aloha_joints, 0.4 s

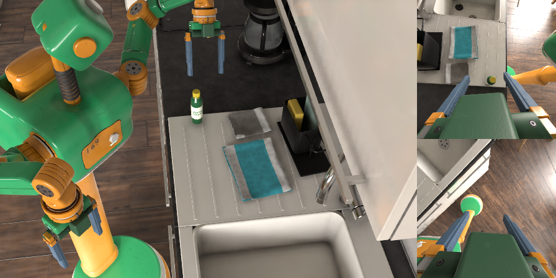R joints 151 35 -129 61 -49 115 -161, 346 -252 290, 0 0 -100, 0 -100 0, 80. L joints 79 130 -51 96 135 -108 -50, 168 372 205, 34 -41 -85, -60 -79 14, 80. Torso joints 819. Camera 843 -475 1195, -40 50 -77, 79 62 0
[1.374, 2.273, -0.896, 1.674, 2.355, -1.892, -0.875, 1.00, 2.643, 0.608, -2.249, 1.070, -0.860, 2.011, -2.818, 1.00, 0.819]

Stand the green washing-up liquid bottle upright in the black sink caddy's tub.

[1.645, 2.384, -1.228, 1.517, 2.374, -1.975, -1.317, 0.77, 2.644, 0.605, -2.249, 1.065, -0.861, 2.013, -2.820, 1.00, 0.818]
